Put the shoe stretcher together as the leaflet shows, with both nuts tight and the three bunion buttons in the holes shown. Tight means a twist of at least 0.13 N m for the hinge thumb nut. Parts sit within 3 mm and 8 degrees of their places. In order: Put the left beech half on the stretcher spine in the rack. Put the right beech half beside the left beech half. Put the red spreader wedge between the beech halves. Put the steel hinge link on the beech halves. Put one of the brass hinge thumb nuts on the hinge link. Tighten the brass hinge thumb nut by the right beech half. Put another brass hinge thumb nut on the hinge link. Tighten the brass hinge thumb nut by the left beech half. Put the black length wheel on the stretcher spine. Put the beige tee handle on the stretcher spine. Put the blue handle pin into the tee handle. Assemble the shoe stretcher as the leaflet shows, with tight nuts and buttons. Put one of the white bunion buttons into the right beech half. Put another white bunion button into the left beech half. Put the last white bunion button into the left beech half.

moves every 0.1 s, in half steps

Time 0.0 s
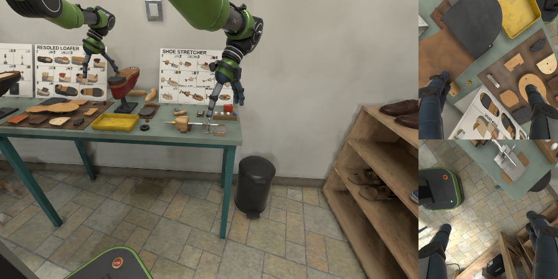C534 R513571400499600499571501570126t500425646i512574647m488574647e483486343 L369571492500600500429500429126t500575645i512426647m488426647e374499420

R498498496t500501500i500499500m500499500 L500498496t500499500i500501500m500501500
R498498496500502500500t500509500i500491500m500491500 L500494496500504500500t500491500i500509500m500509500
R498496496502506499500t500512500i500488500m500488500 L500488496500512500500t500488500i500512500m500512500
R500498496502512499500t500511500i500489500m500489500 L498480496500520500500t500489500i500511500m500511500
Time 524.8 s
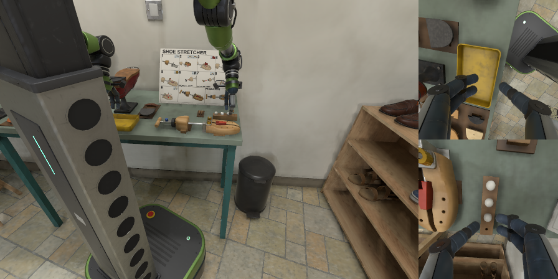C534 R526604467500600499488501599027t500477646i512521646m488521646e502501416 L401592435500599517501517401036t500527645i512475646m488474646e372501369

R498506496t500503500i500498500m500497500
R498508496t500504499i500498500m500497500
R499510498t500508497i500494498m500494498
R499508498t500500501i500499500m500500501
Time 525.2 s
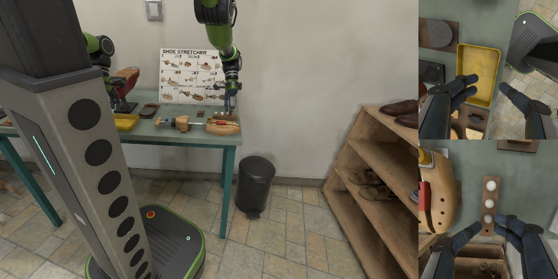C534 R526606466500600499487501599018t500483645i512518646m488517646e503500418 L401592435500599517501517401036t500527645i512475646m488474646e372500369

R499508498t500498501m500501501
R500506500m500503501
hold
R499502498
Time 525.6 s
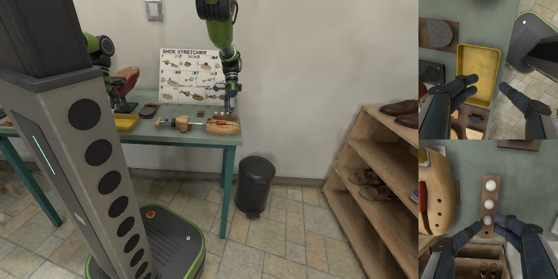C534 R526607467500600499488501599020t500481645i512518646m488518647e504498420 L401592435500599517501517401036t500527645i512475646m488474646e372500369

hold
hold
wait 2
Rt500504500i500497501m500496500
Rt500505500i500496500m500495500
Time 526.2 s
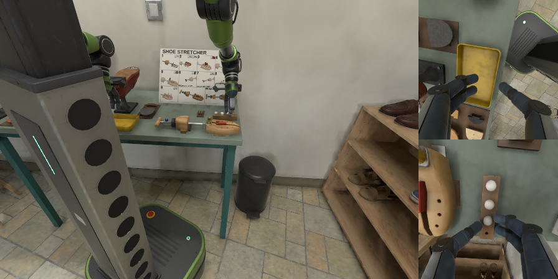C534 R526607467500600499488501599018t500482646i512517647m488517647e504497421 L401592435500599517501517401036t500527645i512475646m488474646e372500369

Rt500505500m500495500
Rt500505500i500495500m500495500
Rt500505500i500495500m500495500
Rt500505500m500495500
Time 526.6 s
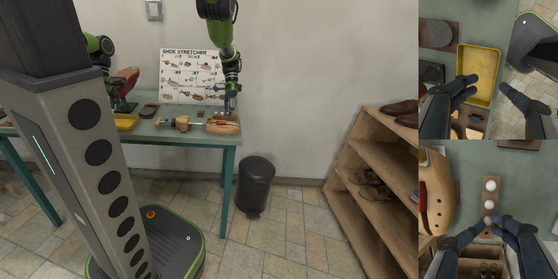C534 R526607467500600499488501599008t500487646i512513647m488512647e504497421 L401592435500599517501517401036t500527645i512475646m488474646e372500369

Rt500500499i500500499m500495500
Rm500495500
Rm500495500
Rt500506498i500496499m500498498
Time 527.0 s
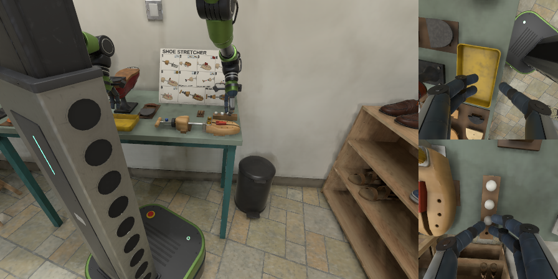C534 R526607467500600499488501599006t500487645i512513646m488506647e504497421 L401592435500599517501517401036t500527645i512475646m488474646e372500369

Rt500508498i500494499m500498498
hold
hold
Ri500494498
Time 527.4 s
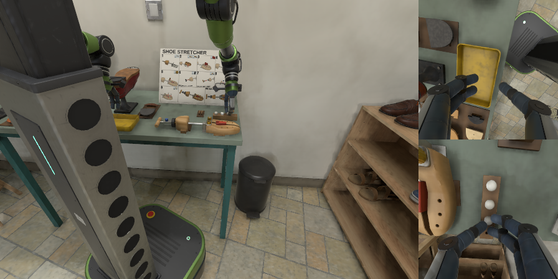C534 R526607466500600499488501599002t500490645i512513647m488505645e504497421 L401592435500599517501517401036t500527645i512475646m488474646e372500369

hold
hold
R500498500
hold
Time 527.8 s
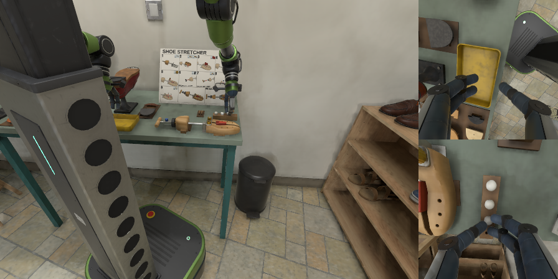C534 R526607467500600499488501599002t500490645i512512647m488505645e504497421 L401592435500599517501517401036t500527645i512475646m488474646e372501369

R500496500
R500494500
R498492501
R497492499t500504499
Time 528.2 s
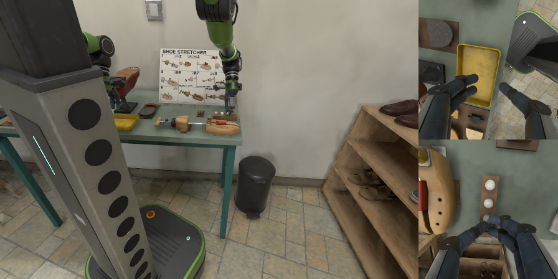C534 R526606467500600499488501599000t500492644i512509645m488505645e504498420 L401592435500599517501517401036t500527645i512475646m488474646e372501369

Rt500503499i500498499
Rt500504499m500499500
R499498498t500502499i500499500m500499500
Rm500499500
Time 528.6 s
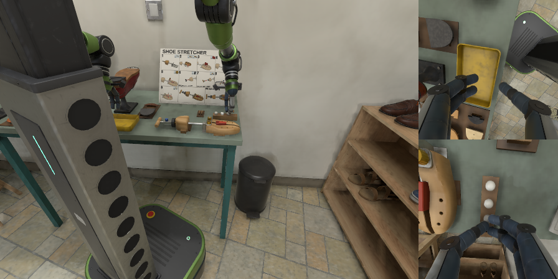C534 R526606467500600499487501599000t500493644i512509645m488505645e503499419 L401592435500599517501517401036t500527645i512475646m488474646e372500369

Rm500501500
hold
R499498498t500497500i500503500m500505500
Rt500489501i500510501m500512501
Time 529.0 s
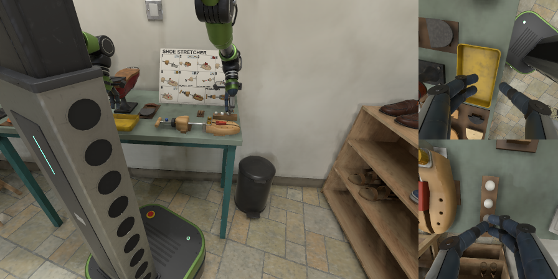C534 R526606467500600499488501599000t500492644i512509645m488507645e503499418 L401592435500599517501517401036t500527645i512475646m488474646e372501369

R497494499t500484501i500514501m500517501
R499490498t500486501i500512501
R499486498t500491501m500509501
R500484496
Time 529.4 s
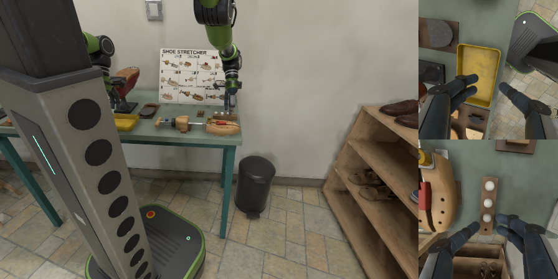C534 R526604467500600499488501599028t500477645i512522647m488522646e503501417 L401592435500599517501517401036t500527645i512475646m488474646e372500369

R498482496
R498484496
R498490496
hold
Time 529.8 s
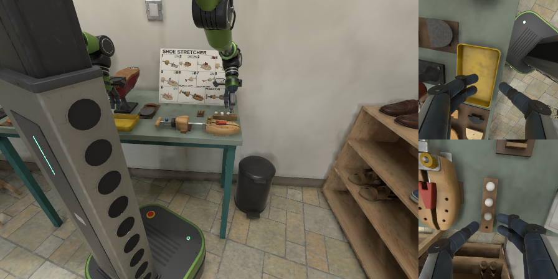C534 R526602467500600499488501599030t500476646i512523647m488523647e502503413 L401592435500599517501517401036t500527645i512475646m488474646e372500369

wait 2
Rt500497501i500503501m500503501
Rt500485504i500515504m500515504
Rt500467504i500530504m500530504
Rt500457500i500544500m500544500
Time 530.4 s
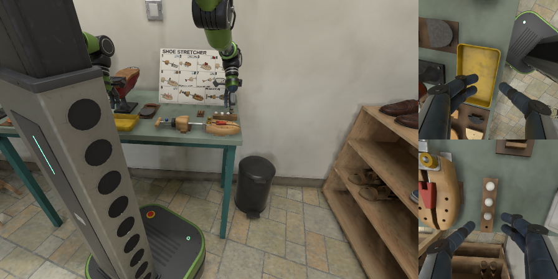C534 R526602467500600499488501599056t500463649i512535650m488535650e502503413 L401592435500599517501517401036t500527645i512475646m488474646e372500369

Rt500466497i500535497m500535497
Rt500477495i500525495m500525495
hold
hold
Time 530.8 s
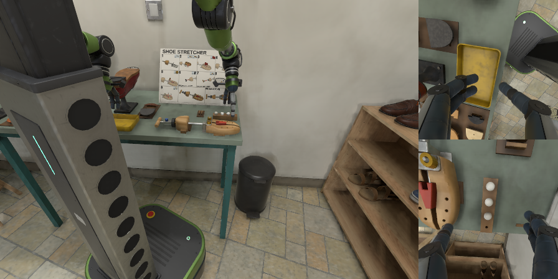C534 R526602467500600499488501599126t500427646i512572647m488572647e502503413 L401592435500599517501517401036t500527645i512475646m488474646e372500369

hold
Rt500509500i500492500m500492500
Rt500512500i500488500m500488500
Rt500512500i500488500m500488500
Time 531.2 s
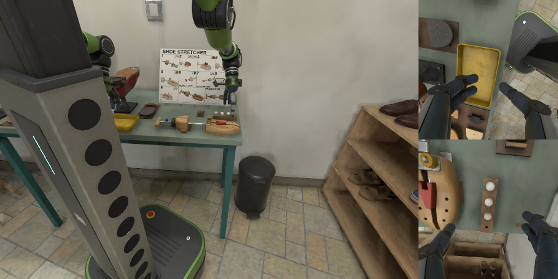C534 R526602467500600499488501599113t500434646i512564647m488564647e502503413 L401592435500599517501517401036t500527645i512475646m488474646e372500369

Rt500511499i500489499m500490499
Rt500511500i500489500m500489500
Rt500512500i500488500m500489500
Rt500512500i500488500m500488500
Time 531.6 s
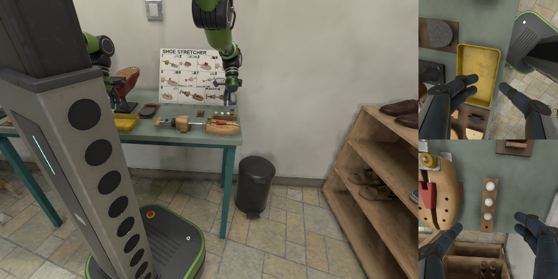C534 R526602467500600499488501599087t500448646i512551647m488552647e502503413 L401592435500599517501517401036t500527645i512475646m488474646e372500369

Rt500512497i500488496m500488497
Rt500512491i500488491m500488492
Rt500513486i500487485m500487487
Rt500512487i500489488m500488487
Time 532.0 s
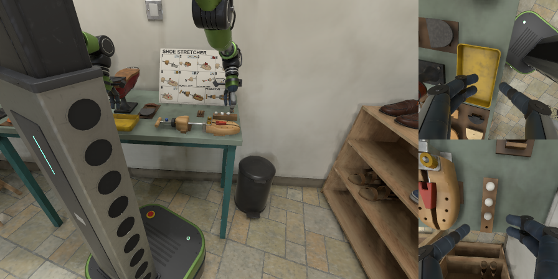C534 R526602467500600499488501599055t500463636i512534636m488535637e502503413 L401592435500599517501517401036t500527645i512475646m488474646e372500369

Rt500511491i500489492m500489491
Rt500511496i500490497m500490496
Rt500503500i500498500m500499500
Rt500503499i500497499m500497499
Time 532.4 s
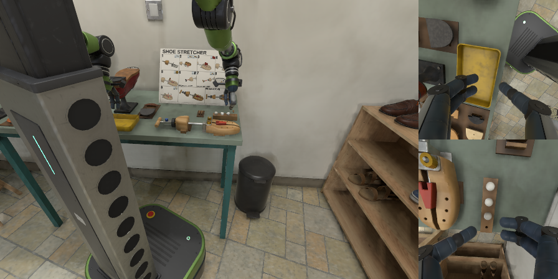C534 R526602467500600499488501599036t500473630i512526631m488527632e502503413 L401592435500599517501517401036t500527645i512475646m488474646e372500369

Rt500503500i500496500m500496500
Rt500503499i500498499m500497499
Rt500504498i500497499m500497499
Rt500501500i500499500
Rt500503499i500498499m500497499
Rt500500501i500500501m500499500
R499502498t500502499i500498499m500498499
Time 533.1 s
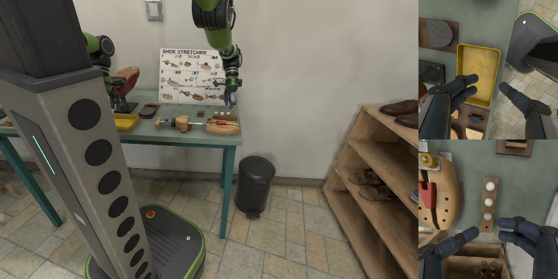C534 R526602467500600499488501599027t500478629i512522630m488522630e502503413 L401592435500599517501517401036t500527645i512475646m488474646e372500369

R499504498t500500501i500499501m500500501
R499506498
R500506500t500499501m500500501
R499508498
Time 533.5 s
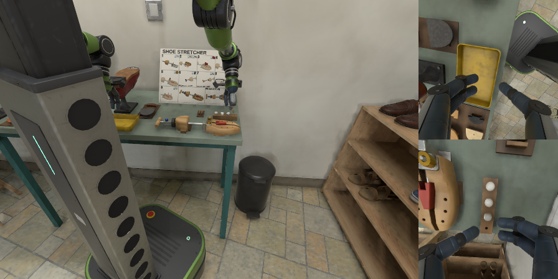C534 R526603467500600499488501599027t500478630i512521631m488522631e502502415 L401592435500599517501517401036t500527645i512475646m488474646e372500369

R499506498
R501506497
hold
hold
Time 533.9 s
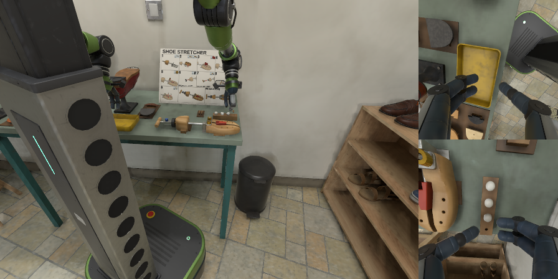C534 R526604467500600499488501599027t500477630i512521631m488522631e502501416 L401592435500599517501517401036t500527645i512475646m488474646e372500369

R499500498
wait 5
R499498498
hold
hold
L499500498
R499508498e501508502 L499508498e500510500
